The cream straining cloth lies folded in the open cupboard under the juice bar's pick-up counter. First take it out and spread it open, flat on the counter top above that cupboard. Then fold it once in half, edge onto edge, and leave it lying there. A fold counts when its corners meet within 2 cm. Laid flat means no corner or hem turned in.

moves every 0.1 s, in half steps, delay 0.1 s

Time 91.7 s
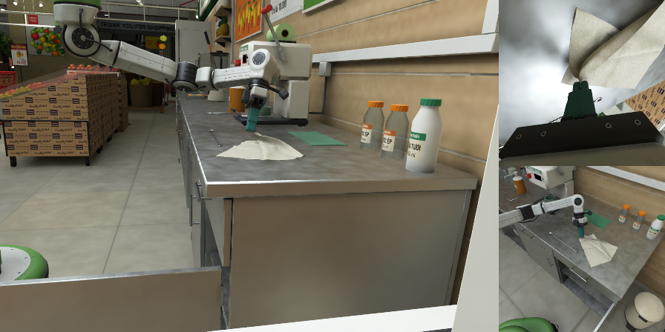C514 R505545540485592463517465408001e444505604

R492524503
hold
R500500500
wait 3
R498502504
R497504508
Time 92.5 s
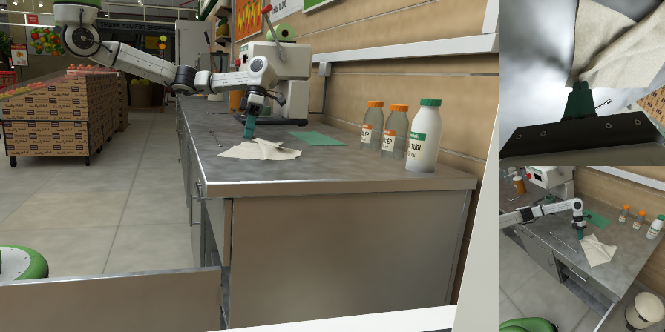C514 R504549541484592464513466407001e443507604

R495506512
R497504510500502500510e495496510
R498502506500502500508
hold
hold
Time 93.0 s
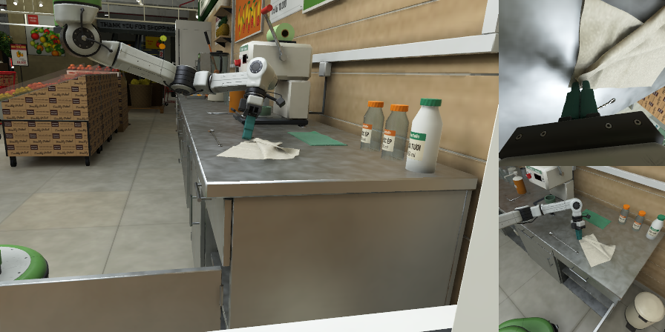C514 R503550543484592464512466407011e442506606

hold
R500500500500500500503
R498498504500500500508
R498492520
R499480538500498500516
R505450544
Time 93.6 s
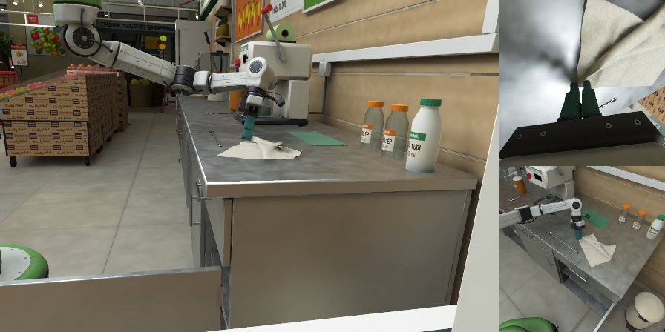C514 R503549546484592464512466407013e441506608

R511426535502494500508
R513434517504482504500
R512456497505470508500
R509470483505464510500
R508472477505462508500
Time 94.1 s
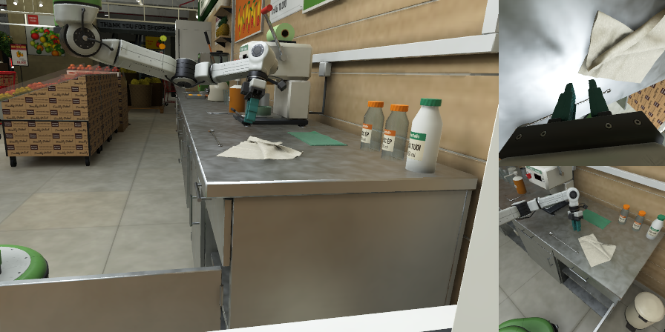C514 R505535550486592464528469409026e443499610

R510474475505462508503e509484491
R510474475505462508500e510478493
R510472477505462508500
R510472477505462508500
R510472475505462510500
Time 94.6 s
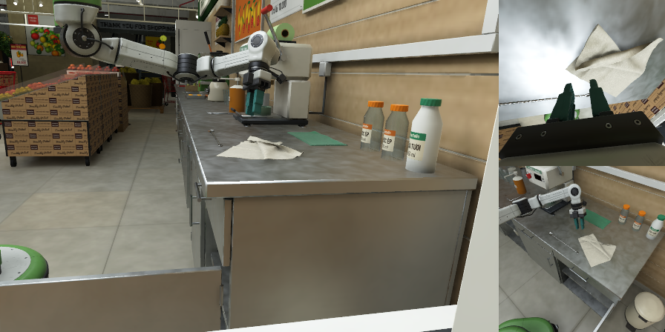C514 R508528545492593464559476423029e445494607

R508472475505462510500
R508472477505462508500
R510472477505462508503
R510472477505464508500
R510472477505464508500
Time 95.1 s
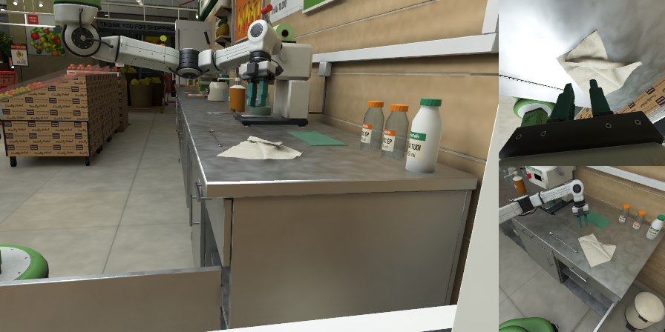C514 R511521538497594466583484447029e448490603

R508474477505462508500
R508472475505462508500
R510472477505462508500e511470481
R510472477505462508500
R508472479505462508500
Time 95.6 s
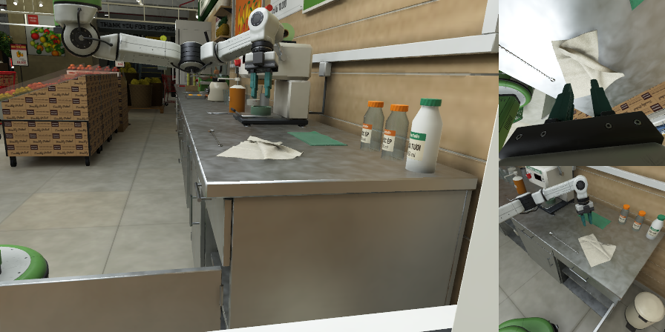C514 R513514533501595470597492478032e451483598

R508472479505462510503
R508472477505462510500
R508476477505466508500
R505484486502478504500
hold
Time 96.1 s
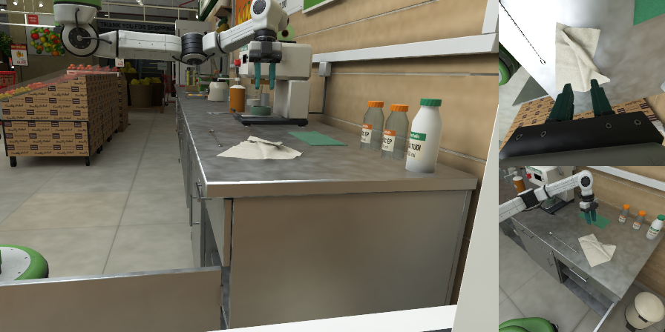C514 R515507527503597474600500510033e453477591

hold
hold
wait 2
R522526468488498497500
R543554437474496496500
R552570422468494496500
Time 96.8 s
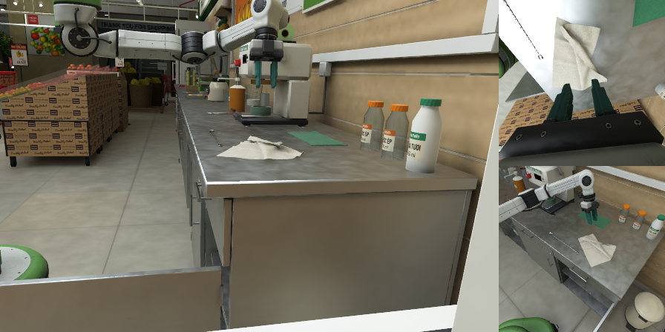C514 R518511523504595469599500512035e454482587

R552568422465494495500
R554568422465494493500e502552452
R554568422467494492500
R554564422467494492500
R552566422467494494500
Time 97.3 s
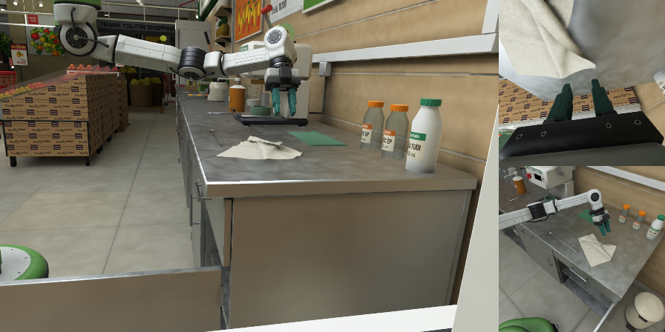C514 R532528503510582443599500517035e455495573

R545566436471494494500
R535566453480496496500
R518564475488498497500
R507554487
R502532500500498498500
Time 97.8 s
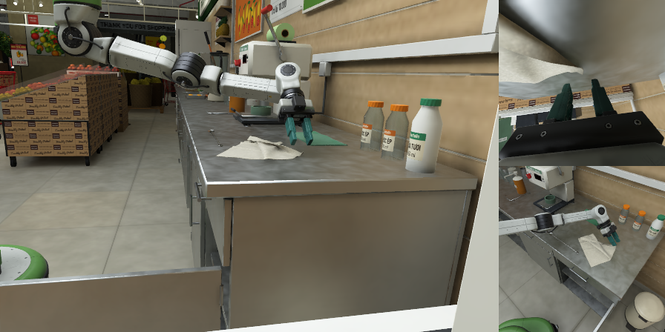C514 R540545491514570429598501520035e454498555

hold
R500502500
hold
hold
R500498500
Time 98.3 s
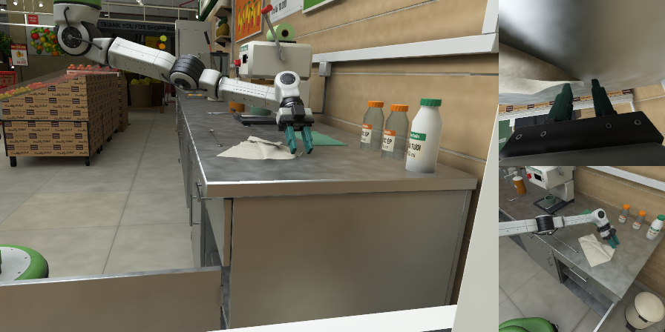C514 R541548491515570430598500520035e453499556

hold
R500502500
R498506502
R498508500
R498510502
R500510500
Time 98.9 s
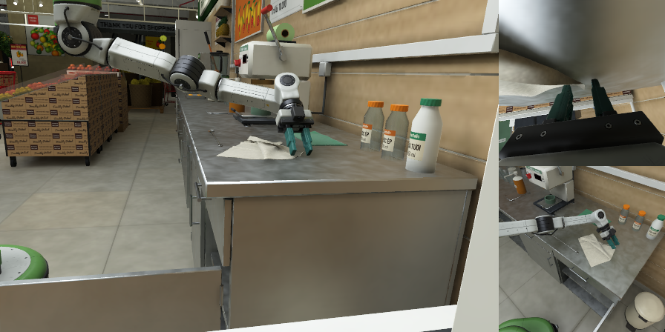C514 R540549491515570430598500520035e453500556

R500510500
R500510500
R500500500
hold
R500500500
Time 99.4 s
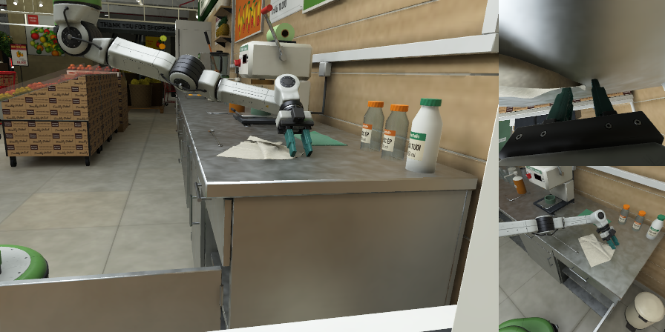C514 R541550491514570430598500520035e453500555

hold
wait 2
R496500500500500500492
R494500498500500500486
R492500499
R492500499500500500479
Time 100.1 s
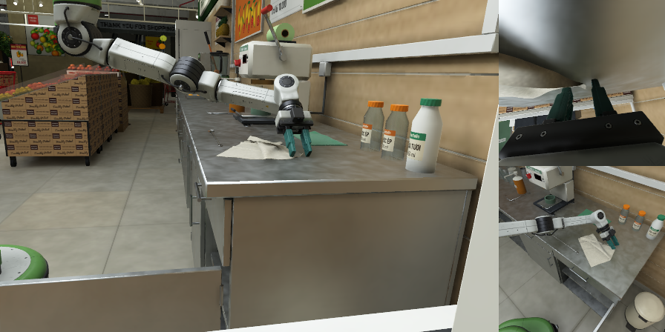C514 R540550491515570430598500520035e453502558

R492500499
R492500497500500500479
R494500498
R494500500500500500494
R492500499
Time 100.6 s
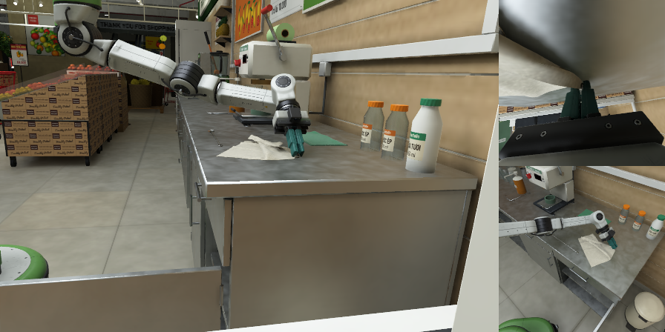C514 R538550491515570430598500521003e452505561

R492500499
R496500498
hold
hold
hold
R486470499500502498500
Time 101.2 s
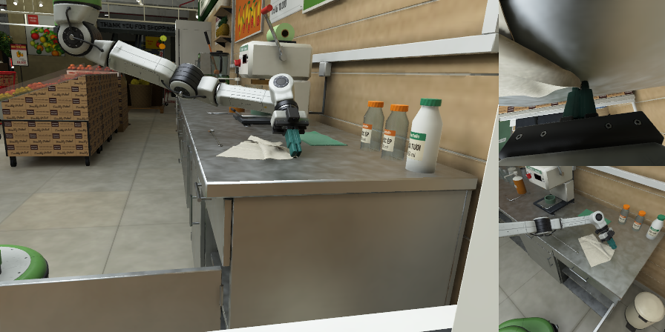C514 R537550490515570430598500520003e452506562

R472444496502504494500
R456434497505508490500
R443446494507510489500
R435456493507512487500
R429468493507514485500
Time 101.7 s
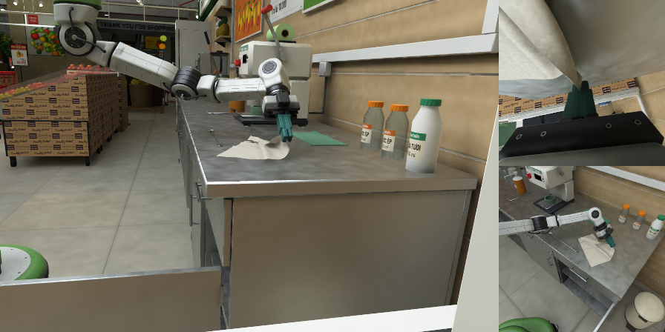C514 R527537489516571432599492515003e450510576

R425478494507514485500e486516549
R421488492507514485500e485516545
R421498492507516485500
R421506492509516483500
R423518494509514485500
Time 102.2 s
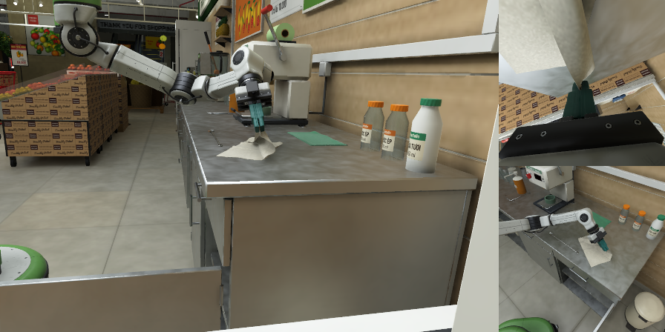C514 R508533487518573434597478502003e446515587

R427528491507512485500
R439542494505512488500
R450550496505510490500
R466550497504506494500
R480542498502504498500e486518507
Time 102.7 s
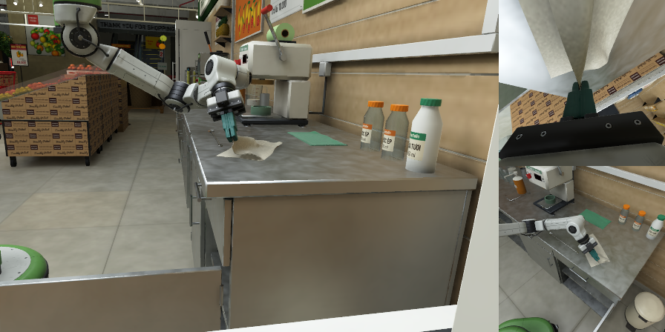C514 R492543486521575437594466491003e439524592

R490526499e494506504
Re498502502
hold
hold
hold
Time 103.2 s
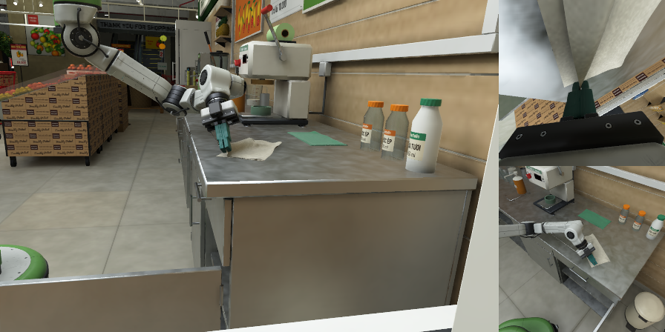C514 R490547486520575437594466490003e438525592

hold
hold
R498502500
R494504500500500498507
R494504500
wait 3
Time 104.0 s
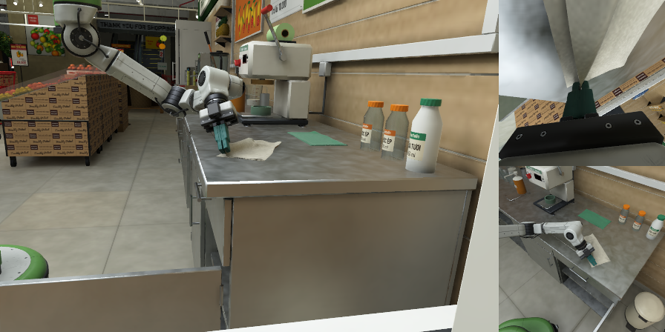C514 R489548486521575437593465490009e438526593

R500500500500500500497
hold
hold
hold
R500498500500500500506
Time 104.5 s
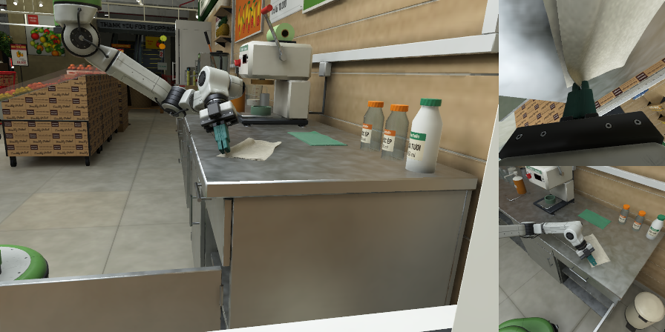C514 R489548486521575437593465490003e438526593

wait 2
R500500500
hold
R500500500500500500504
hold
R496498500500500500504
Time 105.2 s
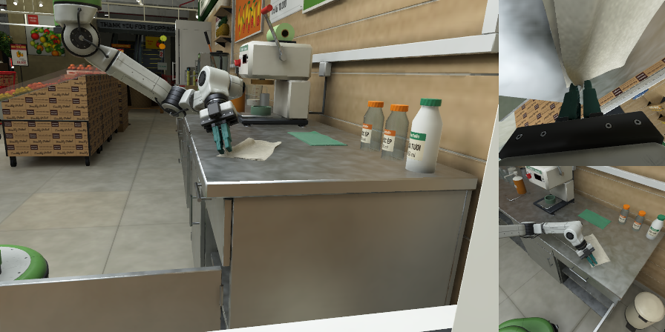C514 R489548486521575437593465490012e438526593

R482496503
R469492508500500500508
R464470527
R468448549502498502500
R485436563504492506500
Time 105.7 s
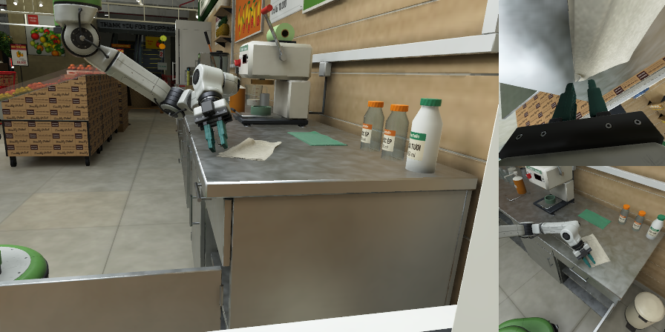C514 R483544490521575437593465490024e436526598

R503438566507484512504
R519438567511478517500
R527440568513476519500
R531442568511474519500e522434522
R531442568511472519503
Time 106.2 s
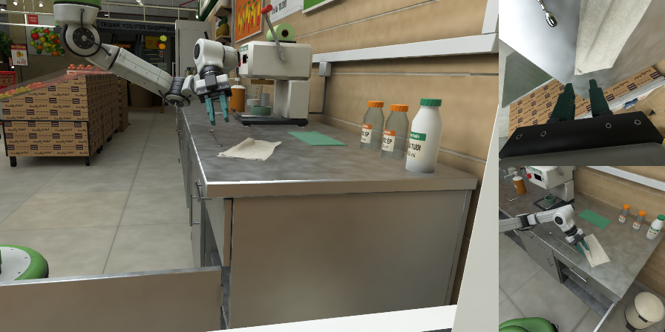C514 R486528507521582447597477504028e439513606

R531442568513472519500
R531442568513474519500
R531440568511474519500
R529442568511472519503
R529442566513472519500
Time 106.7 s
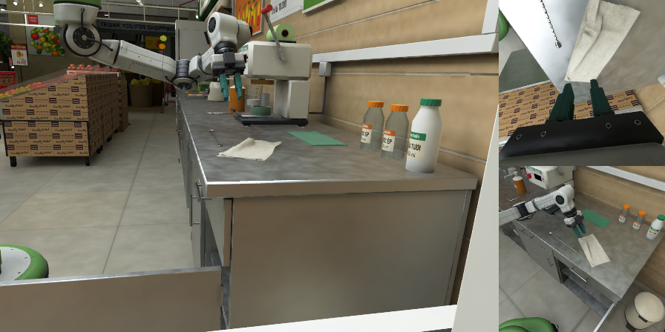C514 R494513525518590460596493526034e443497609

R527444562513474517500
R517464539507484510500
R505488516502494504500
R500500502
hold
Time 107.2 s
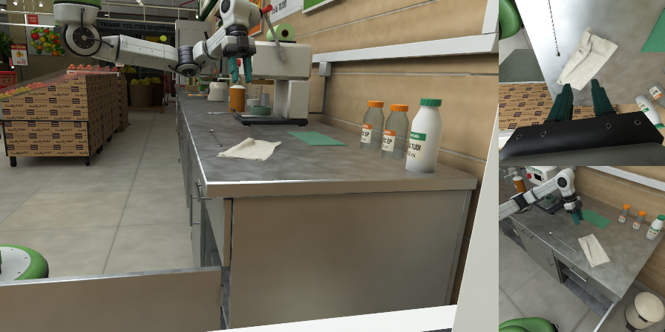C514 R498504535514594469592500540034e445489610

hold
hold
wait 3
R506526498508514499500
R512550495514528499500e509502483
R516562493518534501500e510500479
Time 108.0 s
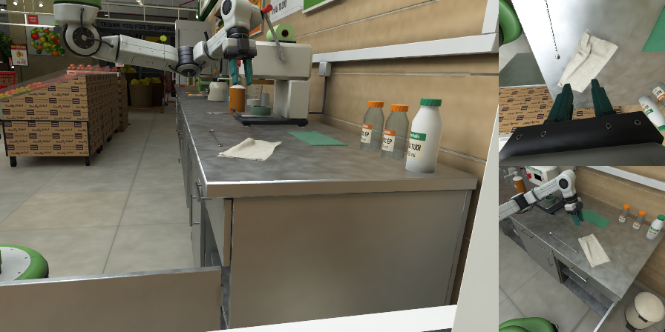C514 R499510535511595472595498531034e446489608

R516560495518534501503
R518560495518536501500
R518560495516536501500
R516560495516536499500
R516560495518534499500
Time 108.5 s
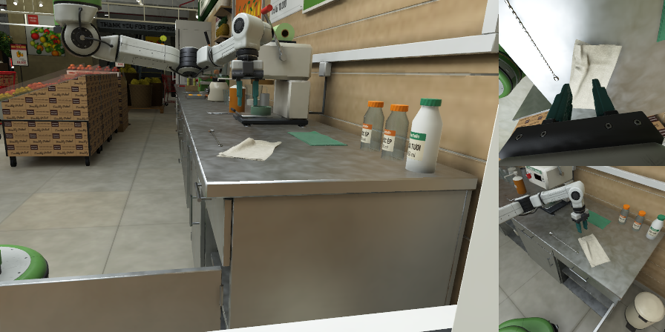C514 R504525533504599485600496499037e449491601

R518560495518534501500
R518560495516534501500
R516562497514530499500
R512562497512524499500
R508558499508514499500e501516486
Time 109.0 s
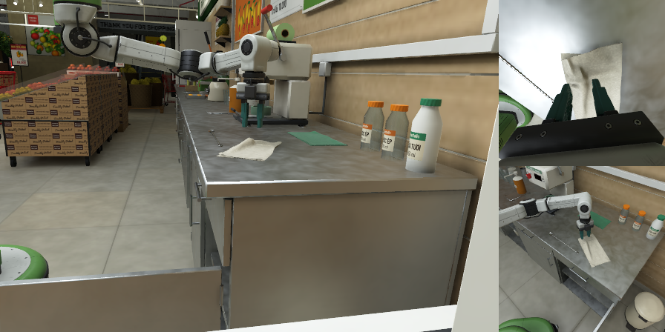C514 R508542532501600498596499471037e451493593

R502552498e498514496
R500532500e498512500
hold
hold
hold
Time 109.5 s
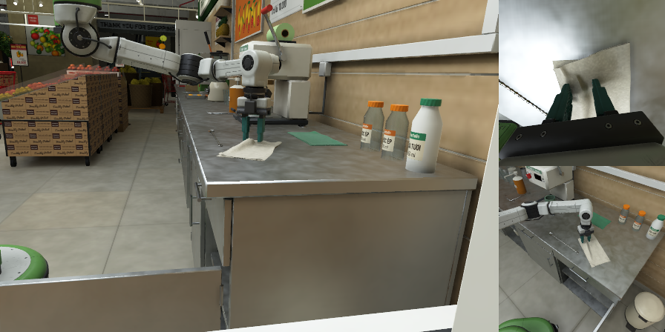C514 R508549532501600500595499469037e451496592

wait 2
R500500500
R500504500
R500506500
R500508500
R500510500
R500510500
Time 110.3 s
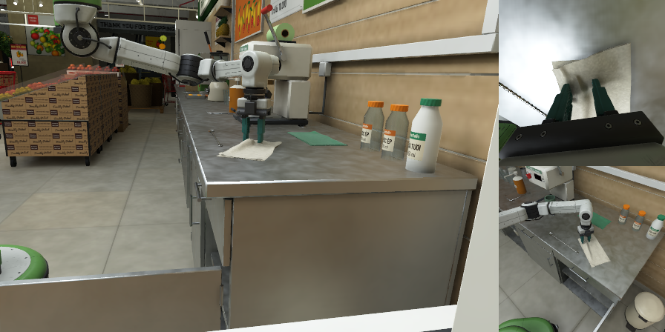C514 R508550532501600500595499469037e451497592

R500510500
R498510498
R498510498
R500500500
hold
